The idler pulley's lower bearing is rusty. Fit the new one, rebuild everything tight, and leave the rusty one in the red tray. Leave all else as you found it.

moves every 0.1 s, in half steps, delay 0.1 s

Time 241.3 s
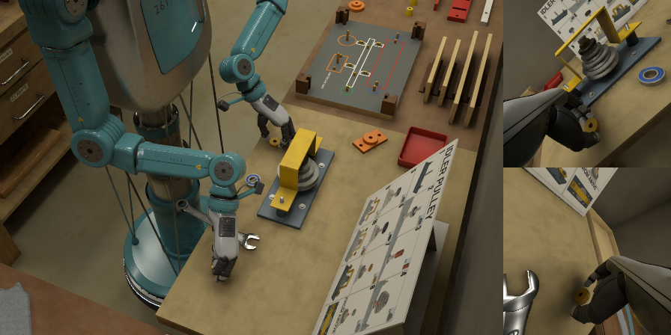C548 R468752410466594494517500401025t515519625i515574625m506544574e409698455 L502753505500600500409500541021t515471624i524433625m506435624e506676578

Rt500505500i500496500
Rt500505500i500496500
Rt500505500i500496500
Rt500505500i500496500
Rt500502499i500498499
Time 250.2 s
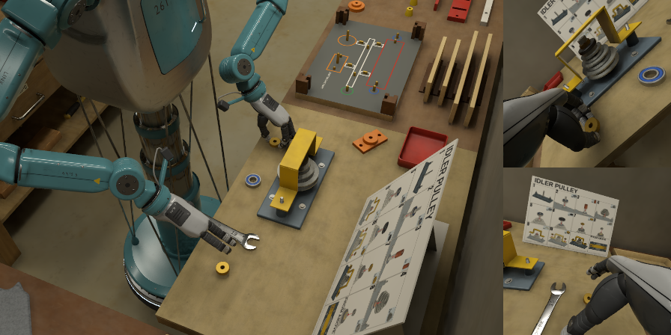C548 R465732421529589535570506429096t515491624i524604625m507605626e367660417 L502753505500600500409500541021t515471624i524433625m506435624e506676578

R474510522556526518500t500511500i500488500m500488500 L500496502t500501500i499499500m500499500
R471512525561530521500t500511500i500489500m500488500 L500478502t500502500i499498500m500498500
R471514527565532522500t500512500i500489500m500488500 L500458498t500502500i500498500m500498500
R471516525569534523500t500512500i500488500m500488500 L502440490t500507500i500495500m500494500
R471516523569534523500t500511500i500489500m500488500 L505428483t500511500i500489500m500489501e522472490
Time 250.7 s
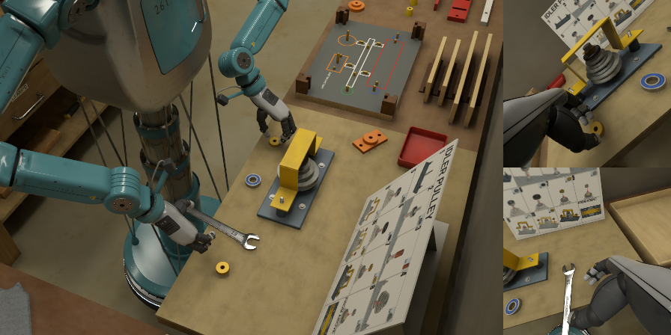C548 R458735429528565570545555430060t515510625i524585626m507585625e371651410 L501747505500600500409500541028t514474625i524430625m506432625e508675578

R473516524569532523500t500510500i500488500m500488500 L509414473t501515500i500485500m500485501e526464480
R473516528569532523500t500509500i500489500m500488500 L512408466i500490500m500489500e525462474
R477516528569534523500t500504500i500495500m500495500 L516410458i500496500e522462467
R479516527567534522500t500503500i500496500m500496500 L519418451
R482518521564530520500t500500499 L526438434
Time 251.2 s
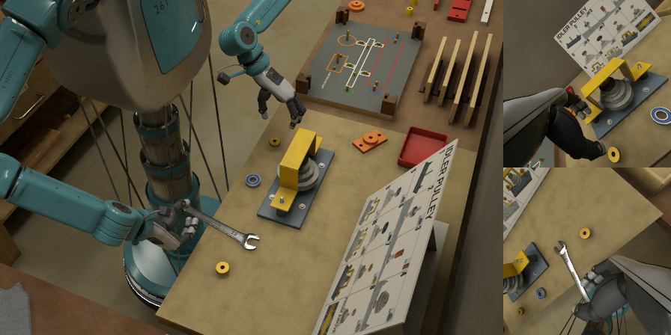C548 R451737436544522587513595470033t515523625i524570626m506570626e371656412 L505724497500600500409500541058t515489625i524416625m506417625e514666573

R485524518554526518500t500505499i500496499m500496499 L533462419
R492538511531516510500t500501500i500499500m500499500 L535480409
R497552506511504504500t500504499i500498499m500498499 L532492412e484482430
R502558502t500500501i500501500m500501500 L527504432
R506556499 L519510453
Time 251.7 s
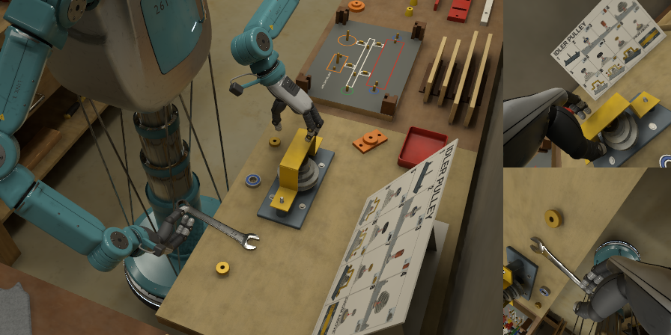C548 R449746439556499583501600501025t515526624i523566625m506567625e373670421 L513716475499600501409499541058t515490625i524416625m506416625e512660557

R506550499 L509508475
R507540497 L503504492
R504522499
R502508500
hold
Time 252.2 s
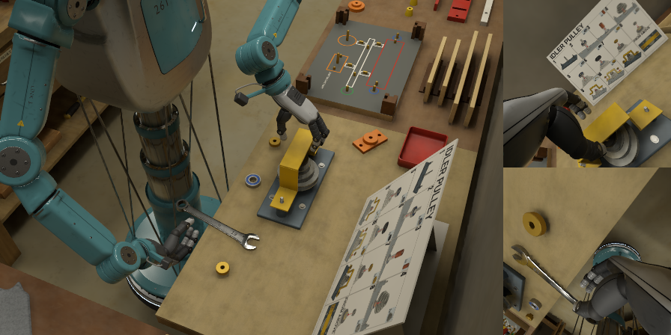C548 R451756439556499583500600501028t515525625i524568625m506568625e381679425 L515718471500600500409499541058t515490625i524416625m506416625e510660552

hold
hold
L498518500
L496536499
L496540501
L500532502
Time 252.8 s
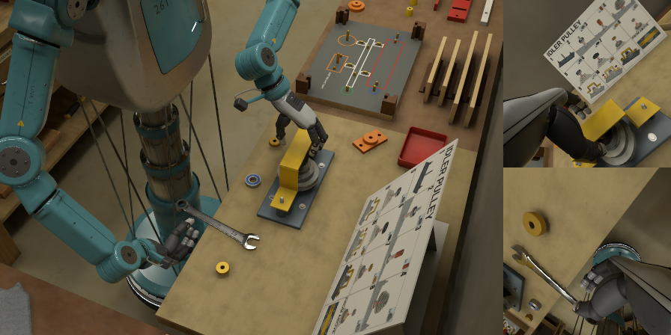C548 R451756439556499583500600500028t515525625i524568625m506568625e381678425 L514723471500600500409499541058t515490625i524416625m506416625e509662552

L500520502
hold
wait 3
Lt500493500i500506500m500505500
Lt500488500i500511500m500511500
Lt500487500i500512500m500512500
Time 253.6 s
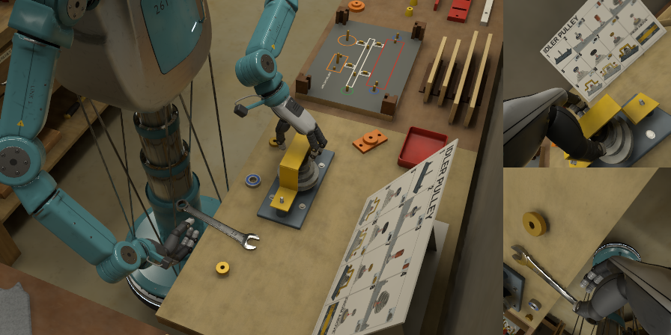C548 R451756439556499583500600500028t515525625i524568625m506568625e380678425 L514726471500600500409500541056t515489625i524417625m506417625e508664552

Lt500489500i500511500m500512500
Lt500497499i500502500m500501500
Lt500493498i500504499m500502499
Lt500492498i499504499m500502499
hold
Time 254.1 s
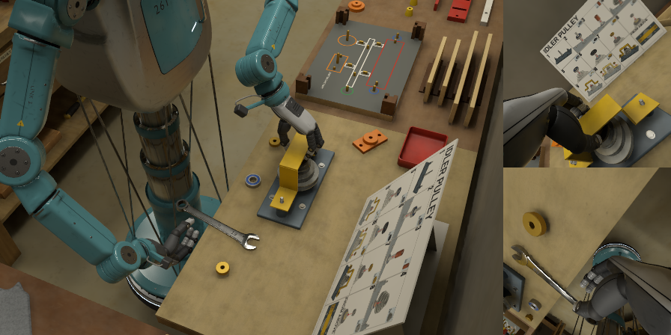C548 R451756439556499583500600500028t515525625i524568625m506568625e381678425 L514726471500600500409500541031t516475624i524429625m506429625e508664552

Li499505499m500503500
Li500506499
hold
Lt501494499i500506499m500501500
Lm500501500
hold
L500496500
L500486498
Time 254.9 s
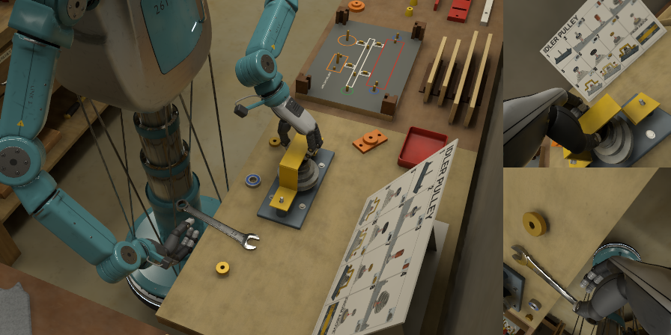C548 R451756439556499583500600500028t515525625i524568625m506568625e380678425 L514726471500600500409499540026t515474624i524431625m506434624e508664552

L500476498
L500470500e511482498
L500468500
L502468498
L509472496
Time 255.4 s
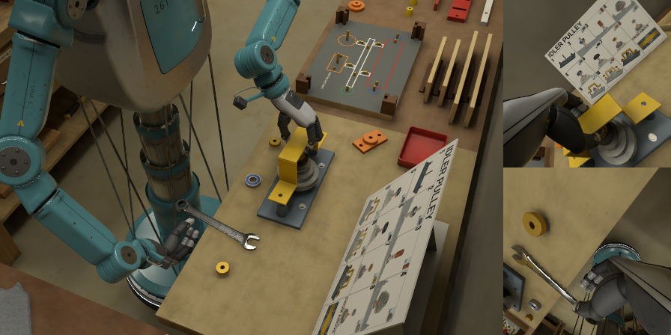C548 R451756439556499583500600500028t515525625i524568625m506568625e381678425 L514720471500600500409500540025t515473624i524431625m506434624e509661552

L526480489t501493498i499506499m500501499
L544490483
L555496477
L559498476
L562500483
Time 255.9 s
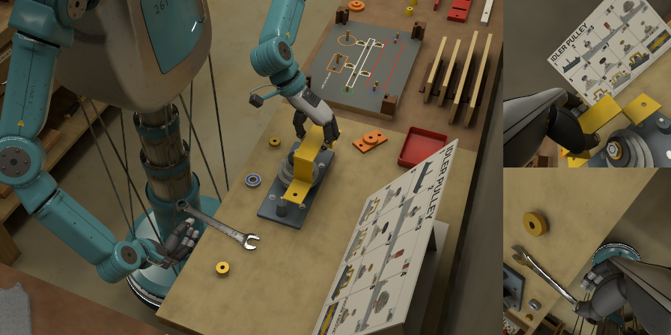C548 R451756439556499583500600500028t515525625i524568625m506568625e381678425 L524716467499600501409499540024t515472623i524431625m506435624e510658550

L561504491e503486492
L551518499
L534534502
L516550501
L506554499t502494499
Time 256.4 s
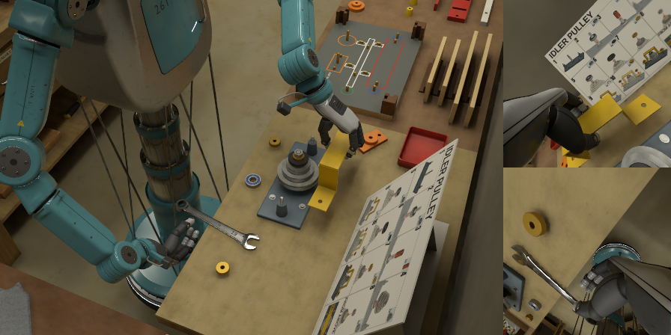C548 R451756439556499583500600500028t515525625i524568625m506568625e380678425 L537722465499600501409499540024t515472623i524431625m506435624e510657547

L500556500
L500552500
L500546500
L500538498
L500528498
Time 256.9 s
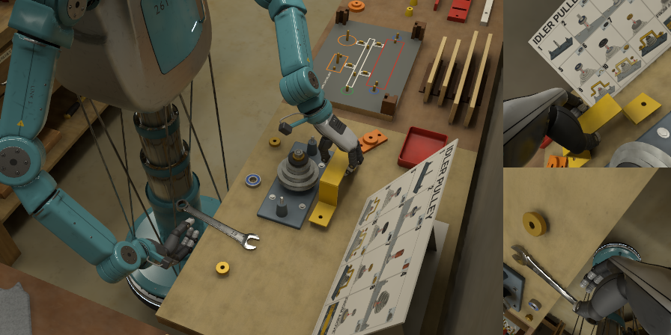C548 R451756439556499583500600500028t515525625i524568625m506568625e380678425 L537736465499600501409499541024t516472623i524431625m506435624e504663544

L500520500
L500510500
hold
hold
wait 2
L500500500t500497500i499503500
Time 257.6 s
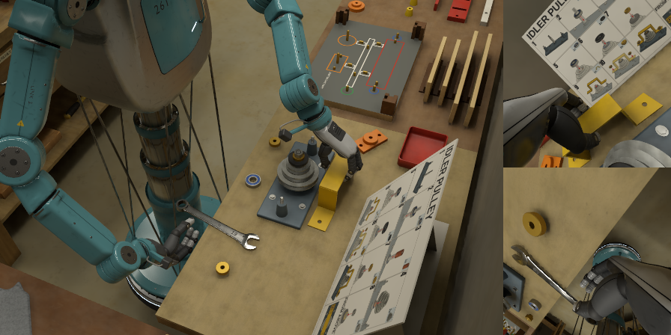C548 R451756439556499583500600500028t515525625i524568625m506568625e380678425 L537739465500600500409500541025t516473624i524431625m506435624e501664542

Lt500501500i500501500
Li500499500m500499500
Lt500501500i500498500m500498500
Lt500502500i500498500m500497500
Lt500503500i500497500m500496500
Lt500510500i500492500m500490501
Lt500514500i500488500m500486501
Lm500488501
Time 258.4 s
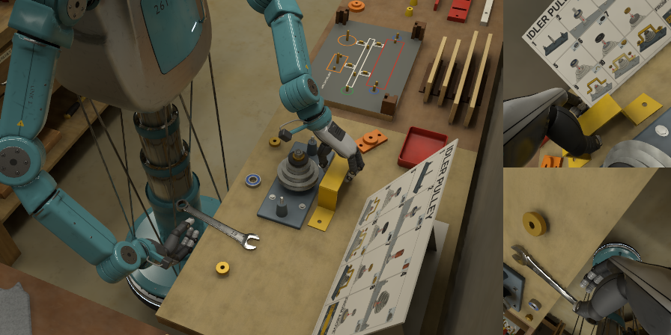C548 R451756439556499583500600500028t515525625i524568625m506568625e381678425 L537739465500600500409500541040t515480624i524424625m506427624e501664542

Lt500507501
hold
hold
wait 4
L500480500
L502456502e529480517
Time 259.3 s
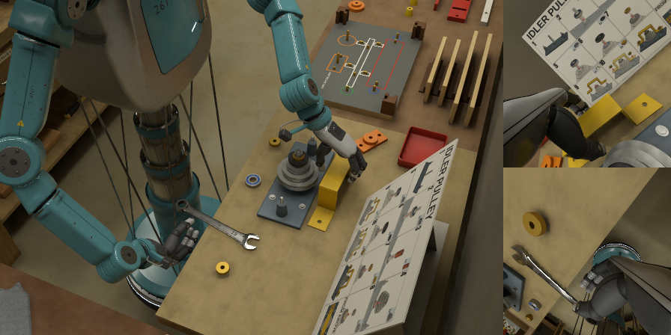C548 R451756439556499583500600500028t515525625i524568625m506568625e381678425 L537739465500600500409500541058t515490625i524417625m506417625e501664542

L498440510500502500500e541474530
L488436522500506500500e547476545
L476442544500510500500
L469454570502516500500
L464470589502520502500
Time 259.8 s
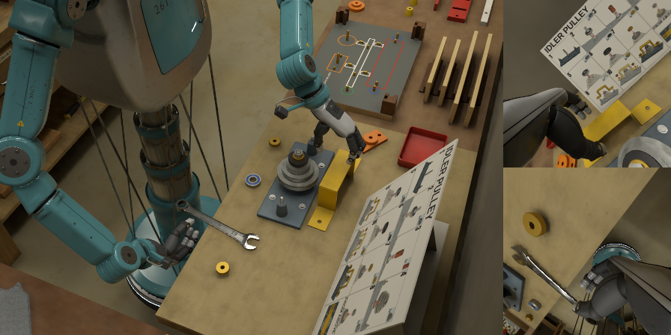C548 R451756439556499583500600501028t515525625i524568625m506568625e381678425 L535725470500600500410501544058t515490625i524417625m506417625e511659553

L460484598502520502500
L457494604502520502500e525492608
L459496604502520500500e517488607
L462496599502520500500e510486601
L463494591502518502500e503486594
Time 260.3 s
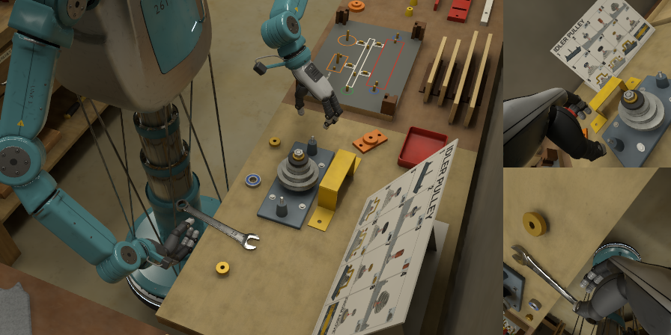C548 R451756439556499583500600501028t515525625i524568625m506568625e381678425 L524720495501600500420500559058t515490625i524417625m506417625e519657581

L470494576502516502500e498486579
L477494559500512502500e497486562
L486498534e498492536
L496498511502502500500
L500500500
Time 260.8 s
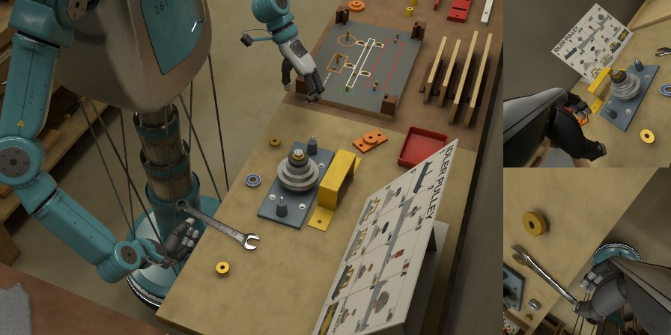C548 R451756439556499583500600500028t515525625i524568625m506568625e380679425 L517719513500600500427500569058t515490625i524417625m506417625e519654599

hold
hold
hold
R509500508
R520500516 L500500500
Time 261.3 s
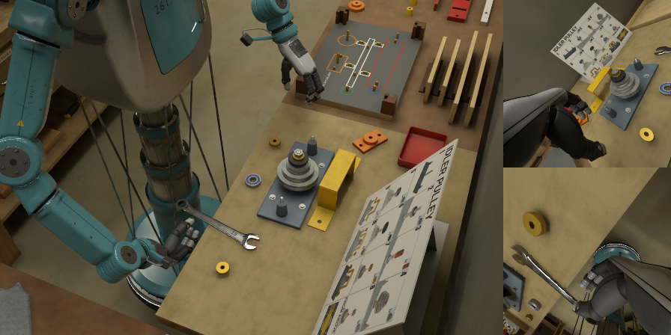C548 R451756439556499583500600500028t515525625i524568625m506568625e380679425 L517719513500600501428499569058t515490625i524417625m506417625e519654599

R524500525
R523500531
R519500530
R514500523
R508500512
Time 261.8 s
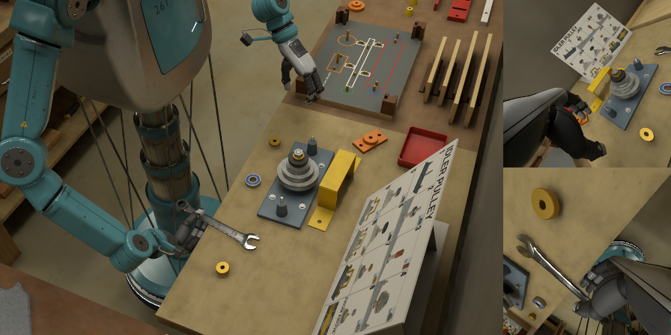C548 R456756445556499583500600501028t515525625i524568625m506568625e381680427 L517719513500600501428499569058t515490625i524417625m506417625e519654599

hold
hold
R500500500
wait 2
Rt500507499i500496500m500496500
hold
Ri500496500m500495500
Rt500504500i500496500m500495500
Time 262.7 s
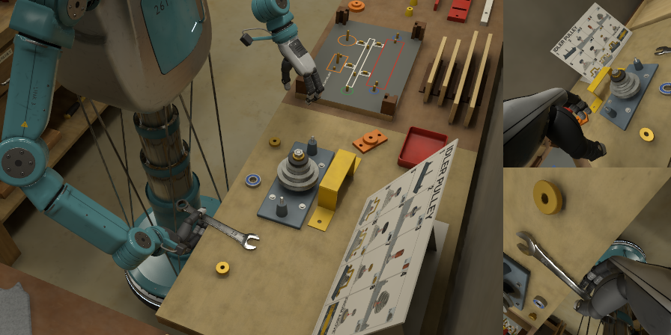C548 R457756446556499583500600500020t515530624i524565625m506565625e381680427 L517719513500600501428499569058t515490625i524417625m506417625e519654599

Ri500496500m500495500
Rt500503500i500496500m500495500
Rt500504500i500496500m500495500
Rt500504500i500496500m500495500
Rt500504500i500496500m500495500
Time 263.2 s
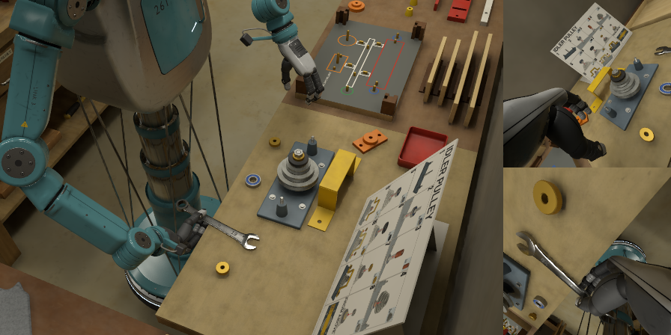C548 R457756446556499583500600500008t515535624i524559625m506557625e381680427 L517719513500600501428499569058t515490625i524417625m506417625e519654599

Rt500504500i500495500m500499500
Rt500499500i500495500
Rt500502499i500499500m500498499
Rt502523490i498490495m499487494
Rt506542475i495481489m498479487
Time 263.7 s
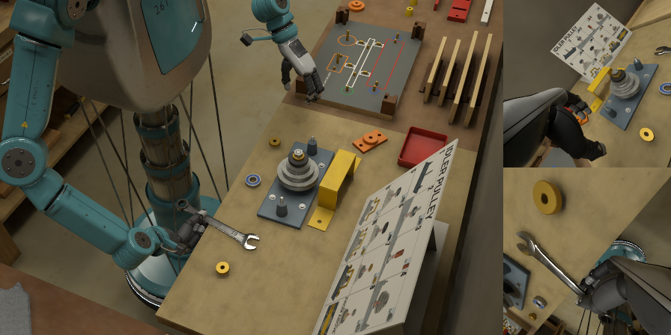C548 R457756446556499583500600500004t515536625i524555626m507555626e381680427 L517719513500600501428499569058t515490625i524417625m506417625e519654599

Rt509551461i493474484m497473481
Rt509550462
Rt509549463
hold
hold
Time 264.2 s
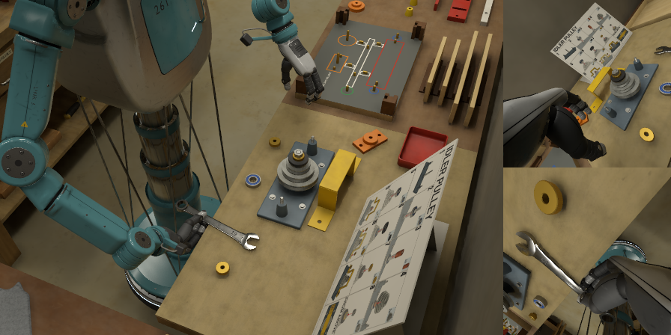C548 R457756446556499583500600500000t515540623i524553625m506554625e381680427 L517719513500600501428499569058t515490625i524417625m506417625e519654599

R500492500494500499500
R500484500488500498500
R500478500486500498500
R500478502486500498500
R502476500484500497500t508548464i493472484
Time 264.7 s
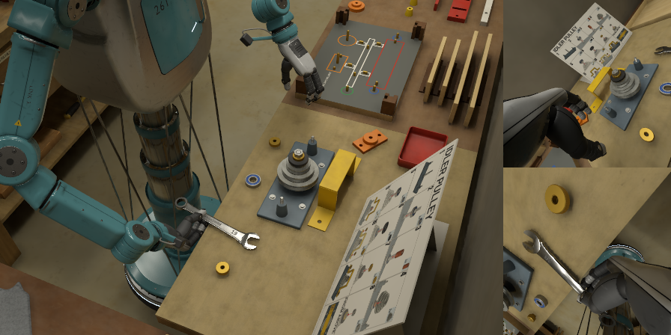C548 R457754446556505583501600494000t516541623i524555625m506553625e378677425 L517719513500600501428499569058t515490625i524417625m506417625e519654599

R500472498484500497500
R498462500491500496500
R496452501
R494434501498500498500t507547465i493470482m498475483
R493418507
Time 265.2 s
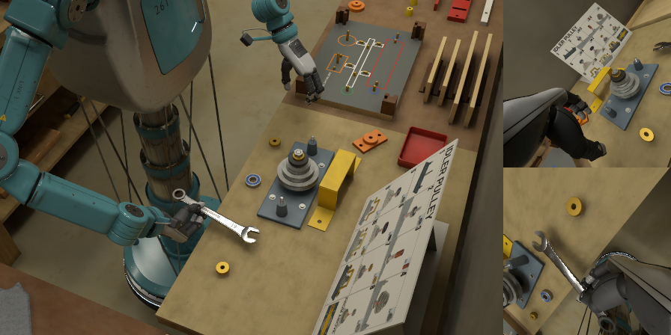C548 R457745446556512582503599483000t517541623i524556625m506553625e373668419 L517719513500600501428499569058t515490625i524417625m506417625e519654599

R500418524
R508430546
R521454573502500500500
R534476594
R540488603
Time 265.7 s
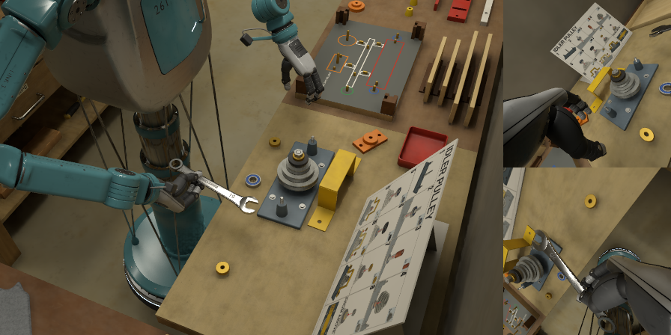C548 R458727456556512582503598483000t517541623i524556625m506553625e371654411 L517719513500600501428499569058t515490625i524417625m506417625e519654599

R540496605
R540500603
R541502597500502500500t505547465
R544504585498508500500
R543506577498514500500
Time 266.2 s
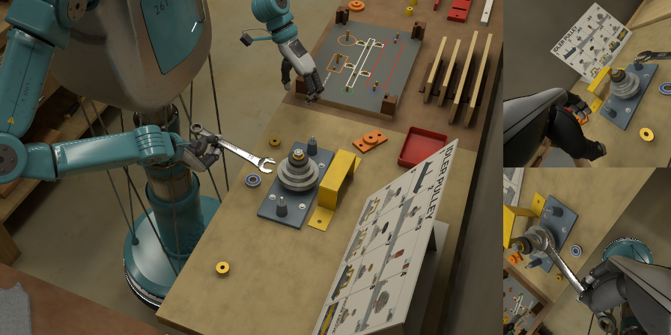C548 R468726483556512582503599484000t518541623i524556625m506552625e376674422 L517719513500600501428499569058t515490625i524417625m506417625e519654599

R536504559500514500500
R527502543500510500500
R514502523498506500500
hold
hold
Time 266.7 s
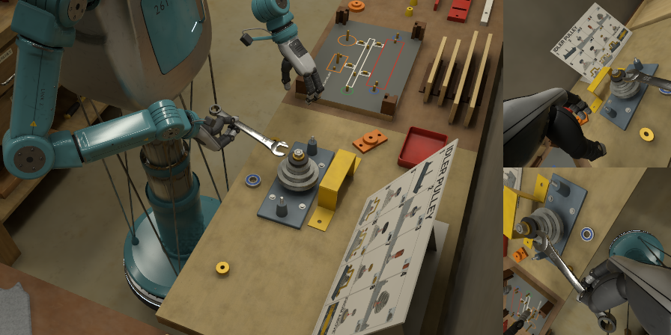C548 R477727497564512576502599483000t517541623i524556625m506552625e379688439 L517719513500600501428499569058t515490625i524417625m506417625e519654599

hold
R500498500t504547466i493469481
hold
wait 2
R507504497494500497500
R515506495489500494500
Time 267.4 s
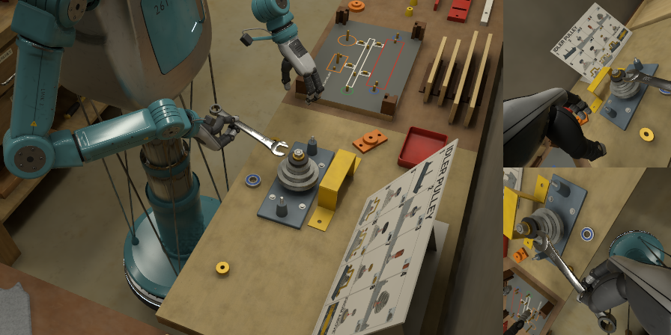C548 R477727497564512576502598483000t517541623i523556625m506552625e379688439 L517719513500600501428499569058t515490625i524417625m506417625e519654599

R518508493489500492500
R516506493489502494500
hold
R502500498
Rt504546467m498476484
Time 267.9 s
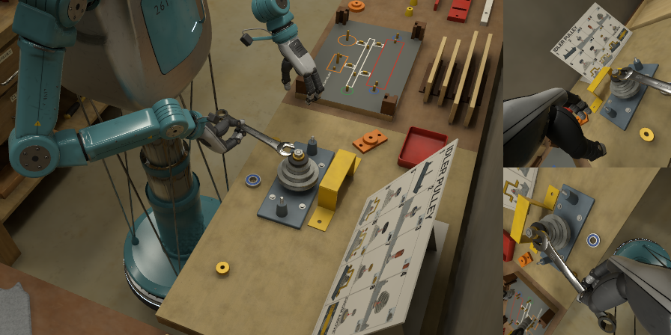C548 R481729495565516574506596474000t517541623i523556625m506552625e380689442 L517719513500600501428499569058t515490625i524417625m506417625e519654599

hold
hold
R502500498
R505498497498500498500
R507498495
R509498496
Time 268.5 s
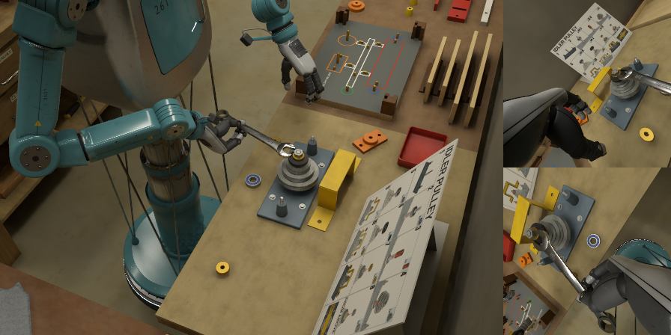C548 R481729495565516574506596474000t517541623i523556625m506552625e380689442 L517719513500600501428499569058t515490625i524417625m506417625e519654599

R509500496
R509500496t503546467
R511500496
R511500496
R509498494
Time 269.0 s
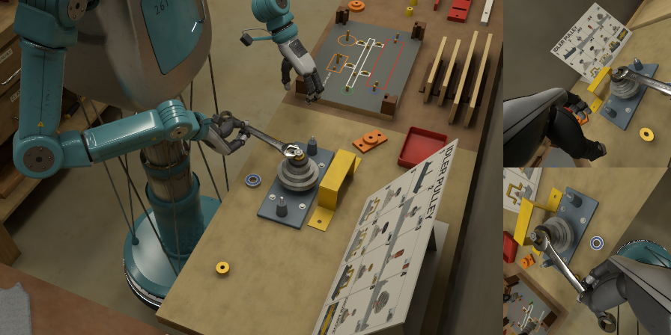C548 R484728494566515574507596474000t517541623i523556625m506553625e382690441 L517719513500600501428499569058t515490625i524417625m506417625e519654599

R509498494
R511498494
R511500496
R509500496
R507500495t502546468
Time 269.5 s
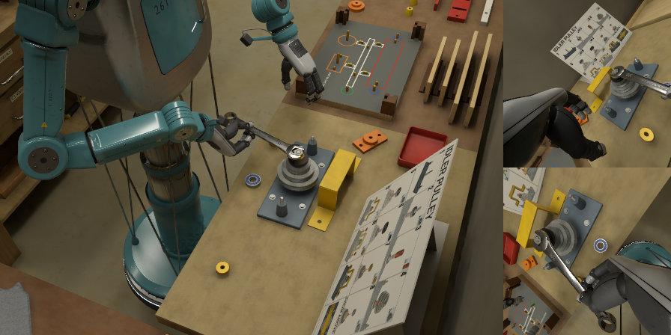C548 R486728492565516574507596474000t517541623i523556625m506553625e385690441 L517719513500600501428499569058t515490625i524417625m506417625e519654599

R505500497
hold
hold
hold
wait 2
R497498485500488500500
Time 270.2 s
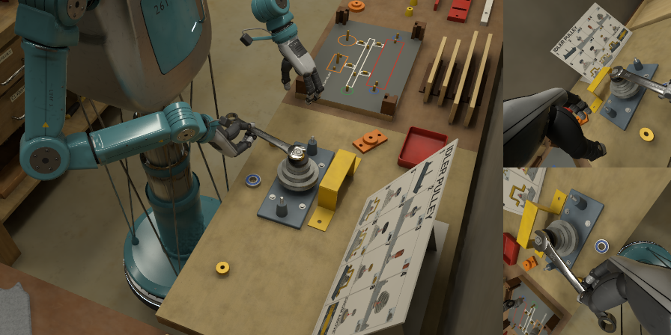C548 R487729492565516574506596474000t516541623i523556625m506552625e386690440 L517719513500600501428499569058t515490625i524417625m506417625e519654599

R489496474500476500500
R484498465500470498500
R482500462498470498500
R480502454498470500500t502546467i493468480
R481502450498470500500
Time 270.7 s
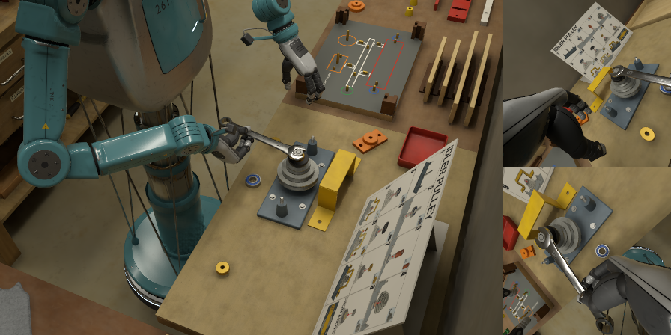C548 R484728488548515587512596477000t516541623i523556625m506552625e390684429 L518719513500600501427499569058t515490625i524417625m506417625e519654599

R485502448498470500500
R489500449498472500500
R493500450498472500500
R499500451498470500500
R500500453498470498500
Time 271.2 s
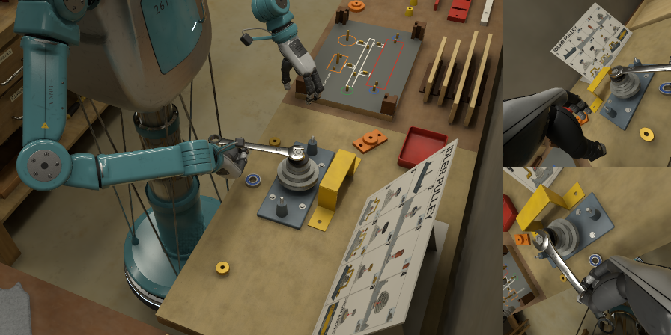C548 R480728477523516596517596480000t516541623i523556625m506552625e395677420 L517719513500600501428499569058t515490625i524417625m506417625e519654599

R502498458500470498500
R503498462500472498500
R504496468500474498500
R502496480500482500500
R501498492
